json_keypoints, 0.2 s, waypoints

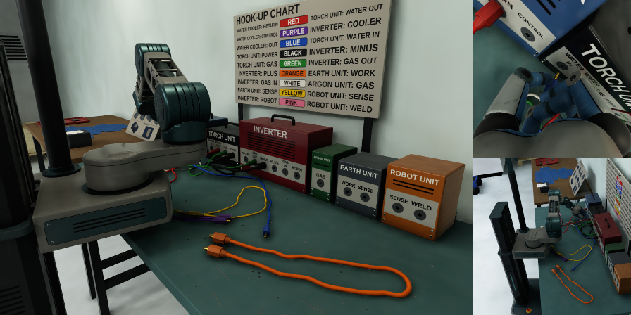R 455 464 58, 68 10 -73, 14 -99 0, 12, tips 0 -12 156, -14 0 128, 0 18 158, 23 0 97. Base. Camera -9 -726 391, 45 85 -28, 88 -47 -2
{"arm": {"points": [373.4, 451.9, 145.5, 452.9, 479.3, 58.5, 457.4, 447.8, 58.4], "thumb": [0.0, -12.4, 155.9], "index": [-13.8, 0.0, 127.7], "middle": [0.0, 18.4, 157.6], "ring": [23.3, 0.0, 96.6]}, "base": [0.0, 0.0, 0.000]}

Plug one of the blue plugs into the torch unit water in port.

{"arm": {"points": [380.8, 459.5, 144.8, 462.3, 476.5, 57.8, 464.0, 456.6, 57.8], "thumb": [0.0, -4.9, 152.1], "index": [-15.7, 0.0, 126.0], "middle": [0.0, 6.1, 151.7], "ring": [24.0, 0.0, 98.7]}, "base": [-0.1, 0.0, 0.000]}
